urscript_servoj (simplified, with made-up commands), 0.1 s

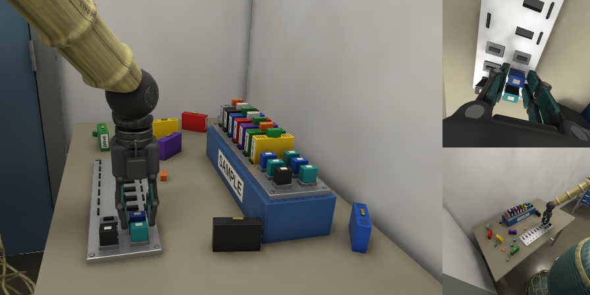R joints 151 41 11 129 -67 -45 136, 555 -319 53, 0 0 -100, 100 3 0, 36. Torso joints 556. Base. Camera 542 -950 435, 24 90 -37, 97 -24 5
servoj([2.6308, 0.7203, 0.1949, 2.2591, -1.1773, -0.7900, 2.3793])
rq_move(173)
set_torso([0.556])
set_base([0.000, 0.000, 0.0000])

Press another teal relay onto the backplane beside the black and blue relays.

servoj([2.6560, 0.7307, 0.2046, 2.2588, -1.1571, -0.8205, 2.3666])
set_base([0.000, 0.000, -0.0001])
